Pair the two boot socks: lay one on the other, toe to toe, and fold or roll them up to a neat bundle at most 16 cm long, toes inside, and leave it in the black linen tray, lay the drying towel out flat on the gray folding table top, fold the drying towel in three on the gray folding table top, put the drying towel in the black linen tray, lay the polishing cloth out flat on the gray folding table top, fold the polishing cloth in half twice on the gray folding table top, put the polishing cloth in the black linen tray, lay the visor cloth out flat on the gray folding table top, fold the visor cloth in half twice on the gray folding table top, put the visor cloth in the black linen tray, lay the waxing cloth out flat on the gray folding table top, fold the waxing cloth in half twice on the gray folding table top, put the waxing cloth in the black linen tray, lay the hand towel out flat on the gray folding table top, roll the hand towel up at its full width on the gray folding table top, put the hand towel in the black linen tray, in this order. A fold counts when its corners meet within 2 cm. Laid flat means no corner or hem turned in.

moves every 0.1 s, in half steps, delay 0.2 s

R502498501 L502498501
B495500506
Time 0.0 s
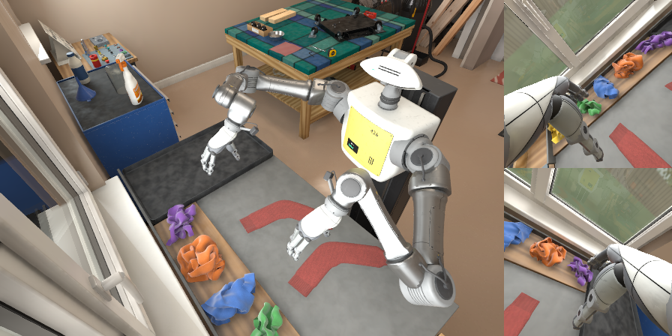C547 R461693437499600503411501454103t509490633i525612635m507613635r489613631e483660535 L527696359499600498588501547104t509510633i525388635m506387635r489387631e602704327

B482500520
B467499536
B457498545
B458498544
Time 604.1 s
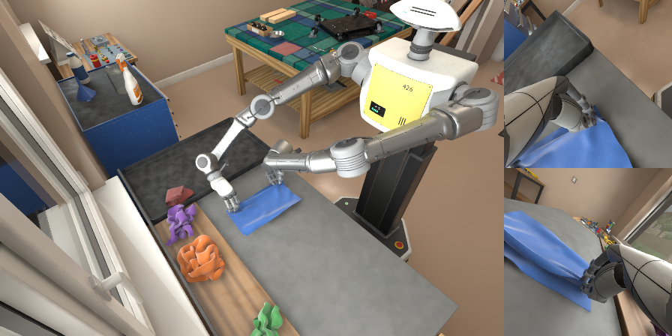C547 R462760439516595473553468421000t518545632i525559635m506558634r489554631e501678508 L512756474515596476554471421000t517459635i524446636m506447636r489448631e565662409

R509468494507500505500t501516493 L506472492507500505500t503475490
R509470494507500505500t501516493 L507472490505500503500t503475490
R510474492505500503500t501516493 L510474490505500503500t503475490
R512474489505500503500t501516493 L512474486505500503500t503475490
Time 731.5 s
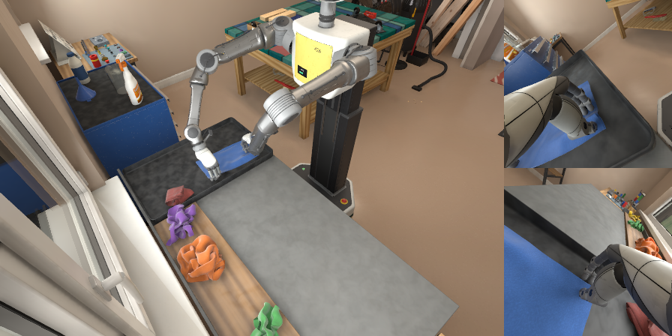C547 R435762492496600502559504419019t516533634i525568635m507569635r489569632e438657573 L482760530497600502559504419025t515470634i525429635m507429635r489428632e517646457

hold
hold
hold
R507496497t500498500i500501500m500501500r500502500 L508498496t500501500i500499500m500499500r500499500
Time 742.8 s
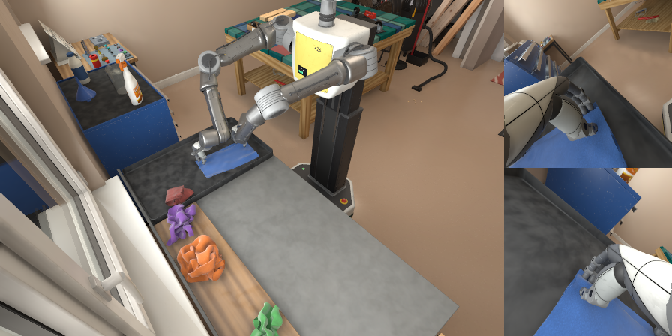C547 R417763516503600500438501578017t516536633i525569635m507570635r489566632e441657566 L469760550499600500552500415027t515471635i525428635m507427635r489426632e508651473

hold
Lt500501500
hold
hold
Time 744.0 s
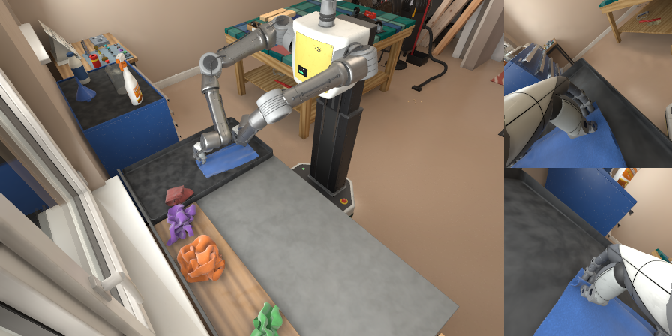C547 R417763516500600504438497578007t517541632i524564634m507566634r489564632e442658564 L469760549497600502552504415017t516467635i525433635m507434636r489436632e510653470

Rt499502499i500499500m500499500r500499500 L505502496t500498499i500506500m500508499r500506499
Rt499502499i500498500m500498500 L505502496i500507499r500507499
R504500498t499502500r500499500 L505502496i499508499m499508499r500506499
Rt499502500 Li500506500m499508499r500505500
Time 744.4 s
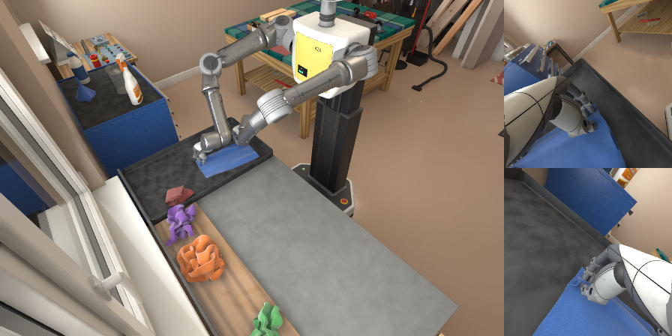C547 R417763515500600504438497578005t517542632i524564634m507565634r489563632e443658564 L469760548496600502552504415012t516466635i525437636m507439637r489442632e510653470

R505502496t499503500r500499500 L507500497i500505500m500508499
Rt500503499i500497499m500498500r500498500 L507502497i500506499m500507498r500502500
R504500498t499503499 L505502496t500497499i499503499m500502498
Rt499503499 Lt501492498i499504498m500503498
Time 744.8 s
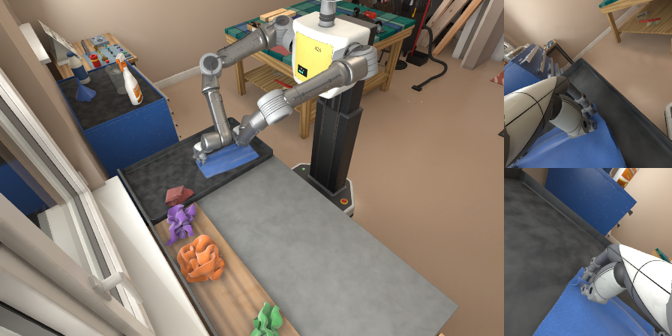C547 R417763515500600504438497578004t518543632i524563634m507564634r489562632e443658564 L470760547496600502552504415004t516466634i525444636m507446636r489448631e511653469

Rt500503499 Lt501487497i498506498m500504498
Rt500503499 Lt501488497
Rt500503499 Lt501489497
Rt500503499 Lt501489497i499507498
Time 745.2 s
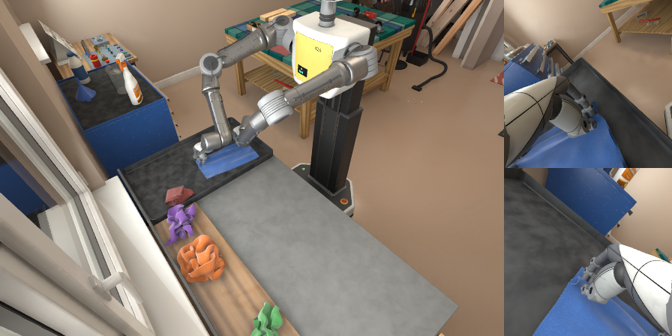C547 R417763515500600504438497578003t518543632i525563634m507563635r489560632e443658563 L470760547496600502552504415001t516463634i525445636m507447636r489449631e511653468

Rt500509497i499494498m500497499 Lt502482495i498510496m499506497
Rt501513495i499491497m500495498 Lt502478492i497512495m499508496
Rt501514495 Lt502477492i497512495
Rt501514495r500499500 Lt502477492
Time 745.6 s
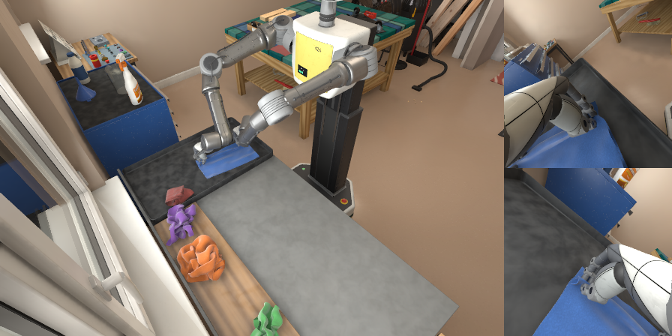C547 R417763515500600504438497578002t518544632i525563634m507563635r489560632e443658563 L470760547496600502552504415000t516463634i525446636m507447636r489449631e511653468

Rt501514494i498491497 Lt502478492
Rt501514494m499495498 L504502501t502478492i496513495
Rt501514494i498490497 Lt502478492
Rt501514495 Lt502477492
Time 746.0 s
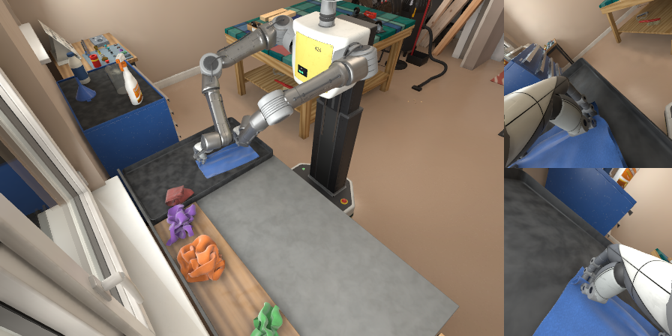C547 R417763515500600504438497578002t518544632i525562634m507563634r489560632e443658563 L470760547496600503552504415000t517462634i525446636m507447636r489449631e511653468

Rt501514495r500499500 Lt502477492
R504500498t501515494m500495498 L504502501t502477492i498513495
R504496498t501515494r500498500 L504498501t502477491
R504490498498498499500t501515494i499490496m500494498 L506492499t503477491
R504482498t501515494 L507486497t502477491i499514494
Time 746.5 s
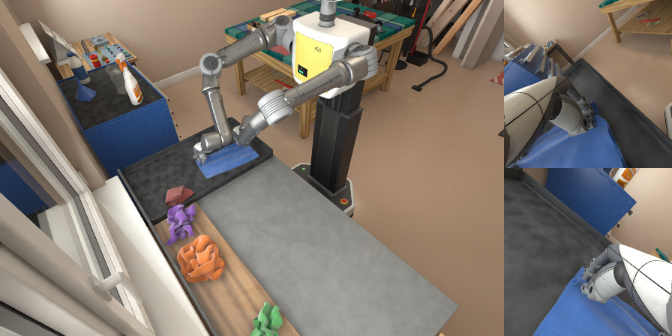C547 R418763515500600504438497578001t518544632i524562635m506562634r489559632e443658563 L470760547496600503552504415000t516462634i523446636m507447636r489449631e511653468

R505476496498496499500t501515494 L506480499498500499500t502477491
R505474496t501515494 L506478499t502477492
R505476496498496499500t501516494 L506478499t502478492
R503478495498496499500t501516494 L505478496t502478492
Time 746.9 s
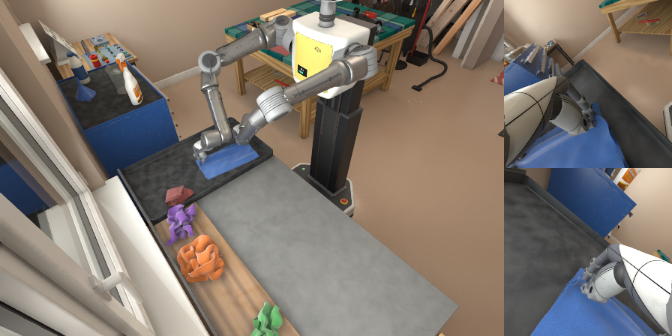C547 R418760514501600503437498577001t518544633i524562635m506562635r489558632e442656564 L470757547497600502552503415000t517461634i523446636m507448636r489449631e510650468

R502476494498496499500t501516494 L503478495498500499500t502478492
R502476497498496499500t501516494i499489497 L504480498t502478492
R502478497t501516494 L506480499t502478492
R504484498500498500500t501516493i498489496 L504484498t502478492
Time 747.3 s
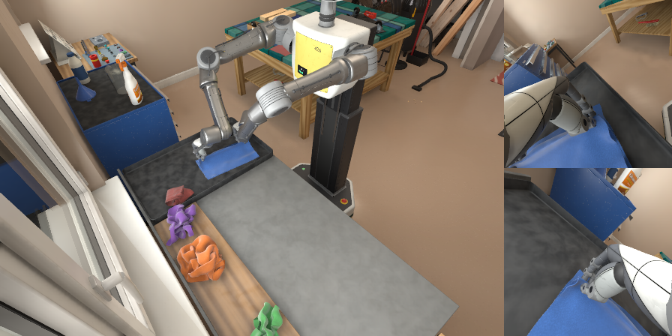C547 R418755513502600502434500575001t518544633i525562635m506562635r489558632e441652566 L471752546497600501552502415000t517461634i523446636m507448636r489449631e510645468

R504488498500498500500t501517493i498489496m500493498r500498499 L503490500t502478492
Rt501517493 Lt502478492
Rt501517493 Lt502478492
Rt502518493 L503498500t502478492
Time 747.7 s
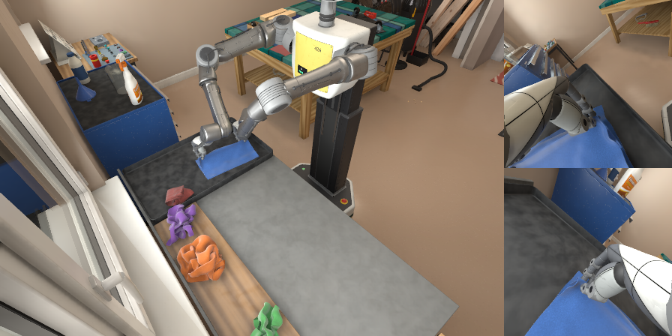C547 R419752513502600502433500574001t518544633i525561635m506561635r489557631e440650566 L471750546498600501552502415000t517461634i523446636m507448636r489449631e510641468

Rt502518493 Lt502478492
Rt502518493i498489496 Lt502478492
Rt502518493m499493497r500499500 Lt502478492
Rt502518493 Lt502478492
Rt502518493 Lt502478492
R503494500t502519493m500493497 L503494500t502478492
R505488496t502519493 L505488496t502478492
R506480492t502519492i498488495r500499500 L507482493t502478492
R508476489t502519492m500492497 L510478490t502478492
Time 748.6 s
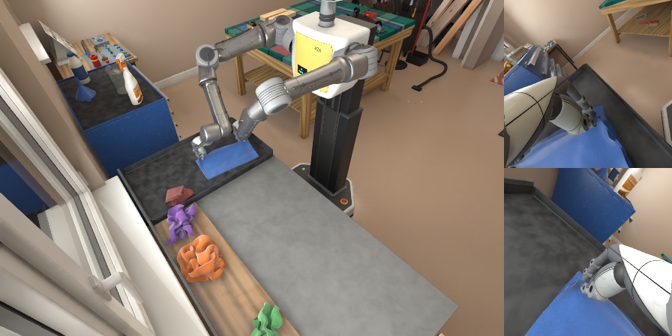C547 R419752513502600502433500574001t517544633i525561635m506561636r489556631e440650567 L471750545498600501552502415000t517461634i523446636m507448636r489449631e510641468

R511474488t502519492e504486488 L512476489t502478492
R511474488t502519492 L512476489t502478492
R511472488t502519492i498487495 L512476489t502478492
R510470485t502519492r500499500 L511474488t502478492
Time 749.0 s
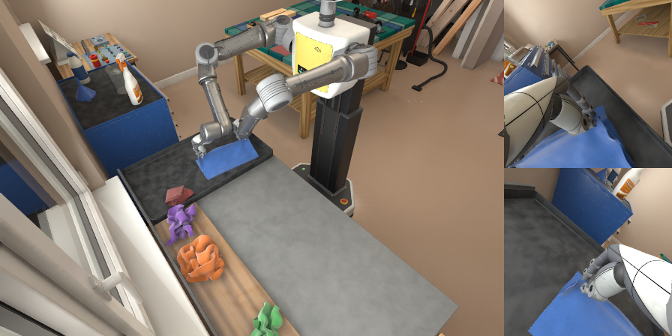C547 R420748510502600501433500574001t517544634i525561635m506561636r489556631e440647566 L472746544497600501552502415000t517461634i523446636m507448636r489449631e511637466

R510474485t502519492 L512476486t502478492
R510474485t502519492 L512476486t502478492
R512474484t502519492 L512478486t502478492
R512476484t502519492 L510478485t502478492
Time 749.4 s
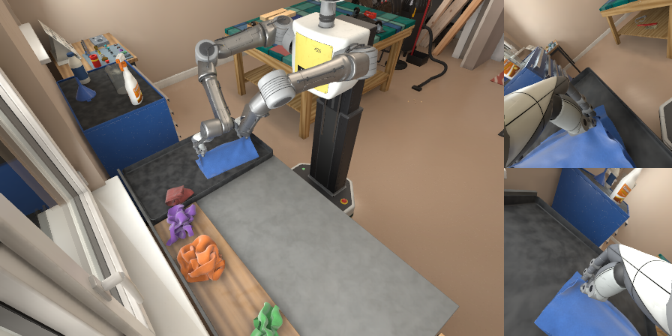C547 R422743508502600501433500574001t517544634i525561635m506561636r489555632e441643564 L474741541497600501552502415000t517461634i523446636m507448636r489449631e512632464

R513476482t502519492 L513476482t502478492
R515474479t502519492 L513474482t502478492
R516472477t502519492e512484476 L514472480t502478492
R517472475t502519492 L518472478t502478492
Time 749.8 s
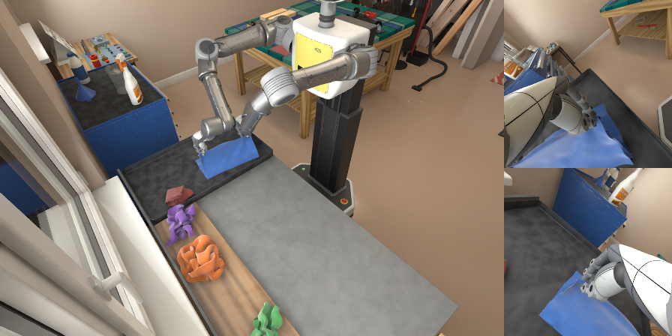C547 R424738504502600502433500574001t517544634i525561635m506561636r489555632e441641562 L476736537498600501552502415000t517461634i523446636m507447636r489449631e515627460

R517472475t502519492 L519474477t502478492
R517474475t502519492 L518476478t502478492
R515478479t502519492 L514478480500500497500t502478492
R513480482t502519492 L512480484t502478492
